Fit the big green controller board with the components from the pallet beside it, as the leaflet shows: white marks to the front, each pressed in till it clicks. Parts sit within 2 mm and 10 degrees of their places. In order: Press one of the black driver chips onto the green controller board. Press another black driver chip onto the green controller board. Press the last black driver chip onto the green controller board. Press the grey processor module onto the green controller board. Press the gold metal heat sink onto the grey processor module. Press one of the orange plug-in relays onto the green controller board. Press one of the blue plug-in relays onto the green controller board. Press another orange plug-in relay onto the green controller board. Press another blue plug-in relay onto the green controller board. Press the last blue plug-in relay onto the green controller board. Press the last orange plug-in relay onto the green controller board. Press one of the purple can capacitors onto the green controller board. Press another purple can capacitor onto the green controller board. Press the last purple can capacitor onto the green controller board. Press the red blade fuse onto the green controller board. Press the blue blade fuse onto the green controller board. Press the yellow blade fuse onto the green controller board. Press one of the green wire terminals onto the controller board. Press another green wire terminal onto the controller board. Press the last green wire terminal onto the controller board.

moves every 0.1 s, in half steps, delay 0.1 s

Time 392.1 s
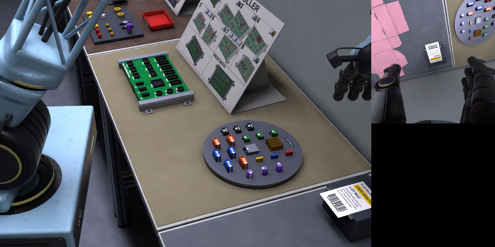C538 R591649451500600500496500600152t500408676i530590678m500590678r470590678e491528423

hold
Ri500503499r500503499
Ri500513494r500513494
Ri500520490r500520490
Ri500528482r500528482
Ri500522485r500522485
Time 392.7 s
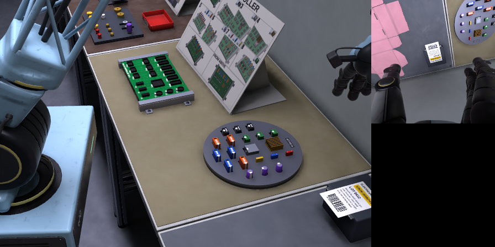C538 R591649451500600500496500600152t500408676i530605671m500590678r470605671e491528423

Ri500515489r500515489
Ri500507494r500507494
hold
Ri500501499r500501499
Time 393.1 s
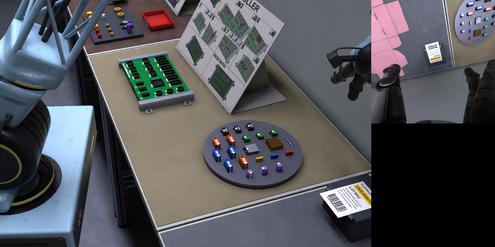C538 R591649451500600500496500600152t500407676i530623659m500590678r470623659e491528423

R491502511t500504500m500497500
R477504530t500507500m500493500
R461508549500492500500t500510500m500490500
R448516561500480500500t500511500m500490500
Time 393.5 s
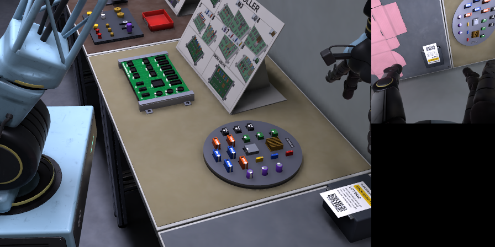C538 R588650455500600500496500600149t500412676i530622659m500585679r470622659e490527424

R444526566500470500500t500510499m500490499
R443534567500462500500t500508499m500489499
R446540567500456500500t500506499m500489499
R447542565500450500500t500506500m500490500
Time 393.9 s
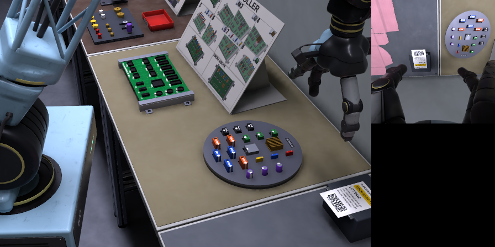C538 R576656470500600500471500596124t500424676i530623659m500571678r470623659e486526427

R448546561498446499500t500507500m500490500
R450548559498444499500t500508500m500489500
R450550559500442500500t500509500m500488500
R451550558500440500500t500509500m500488500
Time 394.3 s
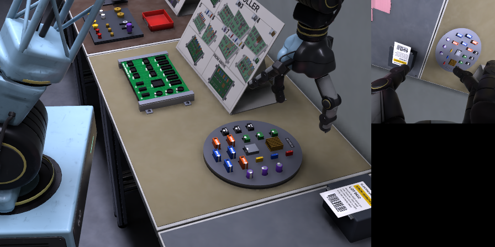C538 R564666483501600499435502576104t500431676i530623659m500559678r470623659e488527431

R451552558500440500500t500509500m500488498
R451552561500440500500t500509500m500488493
R451552561500440500500t500509500m500488488
R452552559501440498500t500509500m500489485
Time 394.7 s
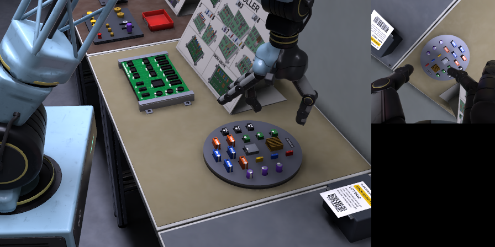C538 R554678496502600499408502539079t500441676i530623659m500543673r470623659e493530434

R452554556501444498500t500509500m500490489
R452556556501448498500t500509496m500490494
R454558558501452498500t500511491m500490498
R452558559501456498500t500511486m500490499
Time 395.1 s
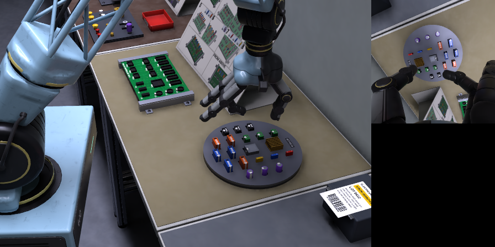C538 R544690508503600500400503498055t500451674i530623659m500530661r470623659e499535440

R454558558500464500500t500511485m500489500
R456560555500470500500t500510489m500495500
R461558546501480498500t500509494m500495500
R466552537t500507499m500497500
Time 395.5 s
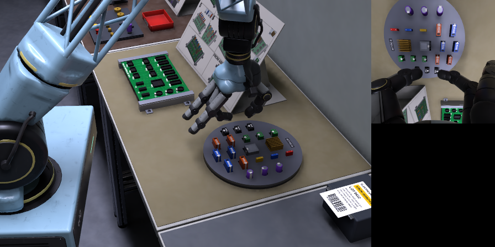C538 R534703521503600500404503472031t500465658i530623659m500520660r470623659e505543451

R476542525t500506501
R490530512t500505501
R497520503502500501500t500507500
R500512500
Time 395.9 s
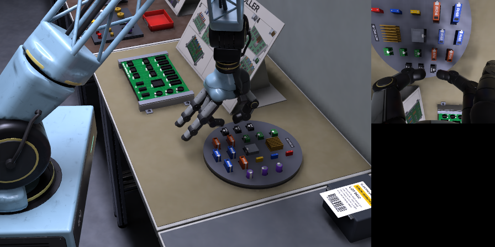C538 R530712525503600501404503471021t500472658i530623659m500517660r470623659e507548460

R498508499t500506500
R498504499t500505500
Rt500504500
Rt500500499i500501499m500499499r500501499
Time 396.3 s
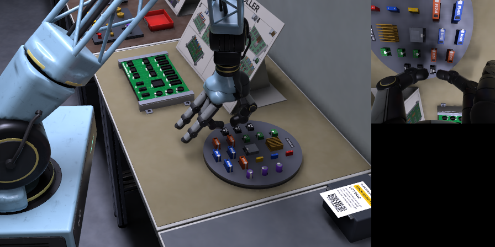C538 R530713525503600501404503471015t500478658i530623659m500517660r470623659e508549460

Rt500500499i500502498m500499500r500502498
R498502506
R496504515t500501500i500501499m500499500r500501499e494504519
R497508516500498500500e496506520
R498510509t500502500i500504496m500501500r500504496e501508511
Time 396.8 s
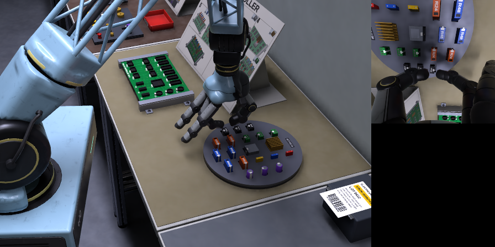C538 R529713527503600501404503471014t500479657i530622660m500516660r470622660e508550462

Rm500501500e502506504
R501502498
hold
R500500500
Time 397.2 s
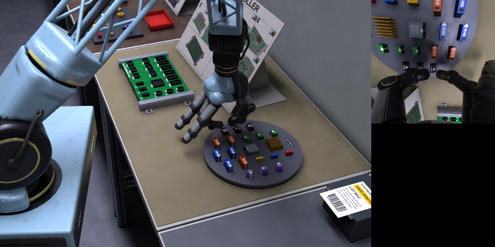C538 R529715528503600501405503470013t500480657i530622660m500517660r470622660e508551463

hold
R499504502
R500516503498502499500
R502520504
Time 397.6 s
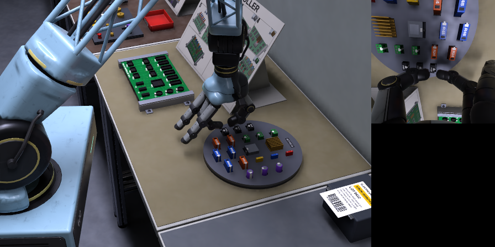C538 R529716528503600501405503470013t500481657i530622660m500517660r470622660e508551464

R500518503
R500512500
R501510498
R500506500
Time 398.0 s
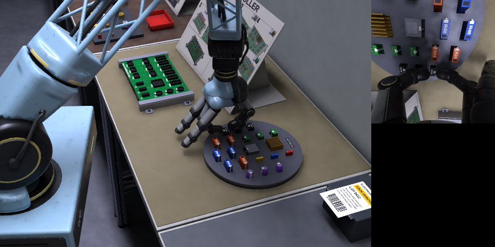C538 R529720529503600501404503471013t500481657i530622660m500517660r470622660e509554467

hold
Rt500500501
hold
hold
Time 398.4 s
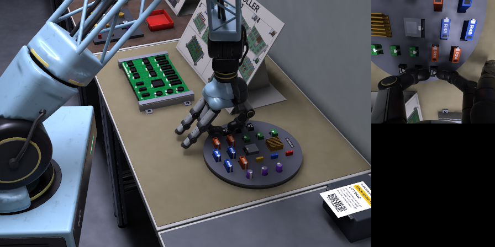C538 R529720529504600501404504471012t500481657i530622660m500517660r470622660e509554467

Ri500503497m500499500r500503497
Rt500503500m500496500
Rt500501500m500497499
Rt500505497i500500499m500491495r500500499
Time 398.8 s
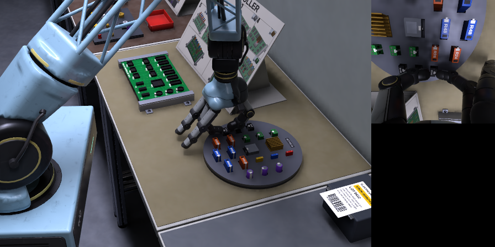C538 R529720529504600501404504471009t500482658i530621660m500515660r470621660e509554467

Rt500506497i500497502m500491495r500497502
Rt500505498i500496503m500493497r500497503
Ri500498502m500492496r500498502
R500496500t500506497i500499500m500491496r500499500
